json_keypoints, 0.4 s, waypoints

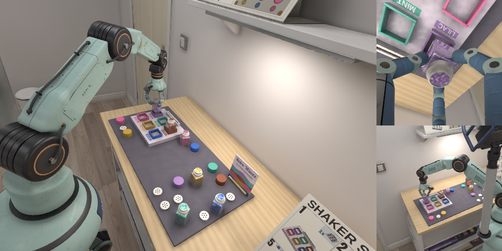R 510 379 110, 0 0 -100, 0 100 0, 42, tips 0 -26 146, 26 14 146, -28 15 146. Base. Camera 89 -485 685, 49 64 -60, 84 -54 10
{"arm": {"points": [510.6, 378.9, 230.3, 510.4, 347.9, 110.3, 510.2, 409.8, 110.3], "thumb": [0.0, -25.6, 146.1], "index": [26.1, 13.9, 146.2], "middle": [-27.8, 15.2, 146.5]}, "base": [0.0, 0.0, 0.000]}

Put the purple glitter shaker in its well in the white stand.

{"arm": {"points": [499.8, 362.5, 227.1, 508.4, 347.6, 106.0, 508.6, 394.6, 109.4], "thumb": [0.0, -21.5, 143.7], "index": [18.4, 10.8, 143.3], "middle": [-19.9, 11.3, 143.3]}, "base": [-0.1, -0.2, 0.000]}
